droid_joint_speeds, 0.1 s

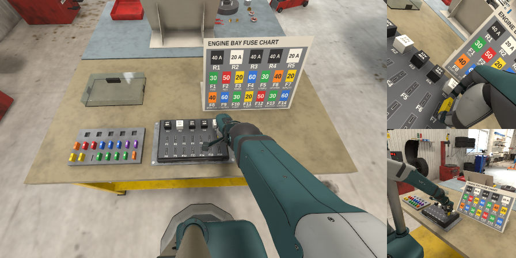R joints -89 8 122 13 0, 50 492 85, 0 0 -100, 1 100 0, 13, tips 15 27 124, 15 66 125, 6 45 63. Torso joints 480. Base. Head 88 62. Camera -58 237 613, 2 47 -88, 100 -4 0

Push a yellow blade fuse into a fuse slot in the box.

[0.00, 0.03, 0.00, -0.03, 0.00, 1.00, 0.000, 0.000, 0.000, 0.000, 0.000, 0.000, 0.000, 0.000, 0.000, 0.000, 0.000, 0.000, 0.00, 0.00, 0.00]
